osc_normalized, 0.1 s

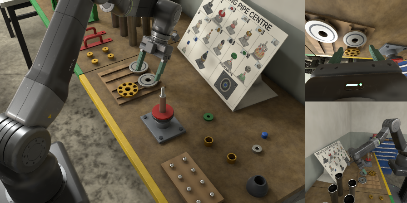R 538 232 59, -47 -17 -86, 34 -94 0, 80. Base. Camera 114 -599 809, 34 64 -69, 87 -48 -2

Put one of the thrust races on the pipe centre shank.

[0.000, 0.000, 0.000, 0.000, 0.000, 0.000, -0.46, 0.000, 0.000, 0.000]
